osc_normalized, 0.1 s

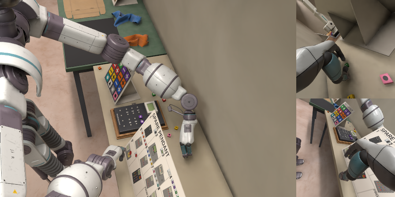R 310 -293 877, 4 5 -100, 58 81 6, 70, tips 21 13 153, 30 103 155, 6 104 155. L 675 -253 793, 9 -24 -97, 36 91 -19, 12, tips 24 -35 133, 26 -81 135, 9 -54 93. Base. Camera 275 -1005 2094, 17 65 -74, 97 -24 1

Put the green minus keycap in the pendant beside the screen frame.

[0.000, 0.000, 0.000, 0.000, 0.000, 0.000, -0.17, 0.000, 0.000, 0.000, 0.000, 0.000, 0.000, 0.000, 0.000, 0.000, 0.000, -0.002, -0.013, 0.000, 0.000, 0.000, 0.80, 0.000, 0.000, 0.000, 0.000, 0.000, 0.000, 0.000, 0.000, 0.000, 0.000, 0.000, 0.000]
